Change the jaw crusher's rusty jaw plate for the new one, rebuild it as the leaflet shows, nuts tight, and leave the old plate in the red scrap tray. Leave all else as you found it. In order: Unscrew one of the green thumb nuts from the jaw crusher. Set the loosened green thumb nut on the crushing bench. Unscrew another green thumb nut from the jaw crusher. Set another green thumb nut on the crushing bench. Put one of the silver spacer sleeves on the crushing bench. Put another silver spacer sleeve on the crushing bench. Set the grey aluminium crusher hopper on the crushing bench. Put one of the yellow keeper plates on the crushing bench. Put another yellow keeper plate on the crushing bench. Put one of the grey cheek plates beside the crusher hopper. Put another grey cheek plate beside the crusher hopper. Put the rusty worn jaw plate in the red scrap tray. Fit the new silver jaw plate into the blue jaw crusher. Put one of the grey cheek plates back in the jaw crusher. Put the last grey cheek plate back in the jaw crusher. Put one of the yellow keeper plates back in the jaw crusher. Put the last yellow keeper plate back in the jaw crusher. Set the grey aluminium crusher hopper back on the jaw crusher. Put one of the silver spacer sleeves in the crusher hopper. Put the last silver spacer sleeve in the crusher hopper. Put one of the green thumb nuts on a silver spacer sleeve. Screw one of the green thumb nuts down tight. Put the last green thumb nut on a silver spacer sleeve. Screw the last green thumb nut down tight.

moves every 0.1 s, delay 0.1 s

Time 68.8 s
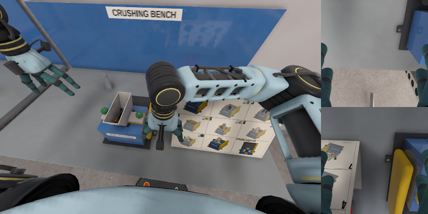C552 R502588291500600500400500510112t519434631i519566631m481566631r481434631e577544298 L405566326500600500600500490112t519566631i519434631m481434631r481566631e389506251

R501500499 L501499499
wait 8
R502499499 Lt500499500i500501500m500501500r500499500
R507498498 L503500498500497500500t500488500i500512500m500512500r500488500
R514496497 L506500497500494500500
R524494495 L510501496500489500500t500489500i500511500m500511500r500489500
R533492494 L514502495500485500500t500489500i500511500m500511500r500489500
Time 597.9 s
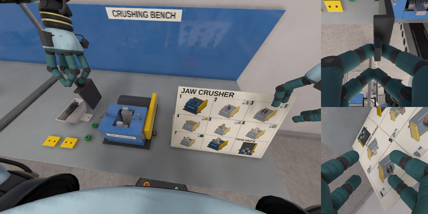C552 R589556294501600500459501591037t519474631i519526631m481526631r481474631e626536237 L435553318492588452599500483002t518512629i519495630m481495630r481504630e405501276

L543498486500498499500i502540463e505503511
L543499486i502540463e506504512
L543500487i502540463e508504513
L543502487i502540463e509506515
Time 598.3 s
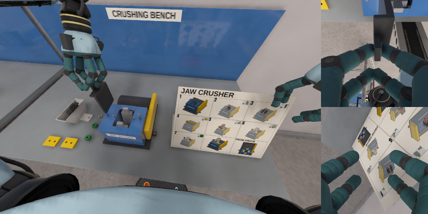C552 R589556294501600500459501591037t519474631i519526631m481526631r481474631e626536237 L449553314492588452599501484002t518512629i519495630m481495630r481504630e407502280

L541508489i502540463e510508517
L537516490500498499500i502540463e508511518
L525523492i502540463e502515517
L513527494i502540463
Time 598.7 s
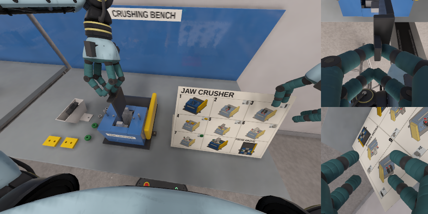C552 R589556294501600500459500591037t519474631i519526631m481526631r481474631e626536237 L461557311492587452599501485002t518512629i519495630m481495630r481504630e410505285

L504524497i502540463
L500518499i502540463
Li502540463
L500503499501500499500i502540463
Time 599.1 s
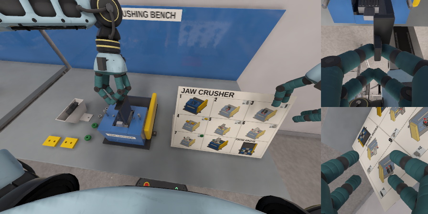C552 R589556294501600500459500591037t519474631i519526631m481526631r481474631e626536237 L463565310493587452599500486002t518512629i519495630m481495630r481504630e409508287

L500500499i502540463
Li502540463
Li502540463
Li502540463
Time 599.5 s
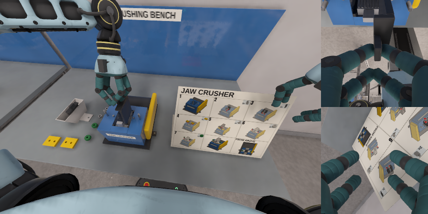C552 R589556294501600500459500591037t519474631i519526631m481526631r481474631e626536237 L463565310493588452599500486002t518512629i519495630m481495630r481504630e409508287

Li502540463
Li502540463
L498498500i502540463
Li502540463
Li502540463
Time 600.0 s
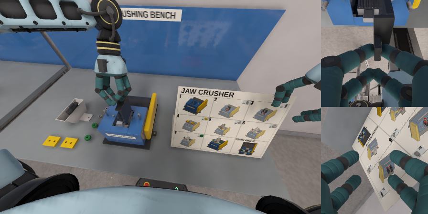C552 R589556294501600500459500591037t519474631i519526631m481526631r481474631e626536237 L463565310493588452599500486002t518512629i519495630m481495630r481504630e408508287

Li502540463
Li502540463
Li502540463
Li502540463
L500499499500500499500i502540463
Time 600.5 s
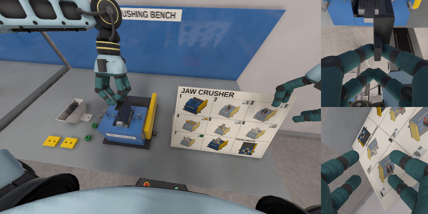C552 R589556294501600500459500591037t519474631i519526631m481526631r481474631e626536237 L462565311493588452599500486002t518512629i519495630m481495630r481504630e408508287

L500501499500500498500i502540463
L499502499500500496500i502540463
L499503499500500496500i502540463
L499504499500500496500i502540463
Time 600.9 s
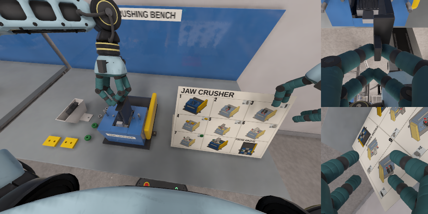C552 R589556294501600500459500591037t519474631i519526631m481526631r481474631e626536237 L462566311496588452599497486002t518512629i519495630m481495630r481504630e407509287

L499504498500500497500i502540463
L499505498i502540463
L500504498i502540463
L500503499500500498500i502540463
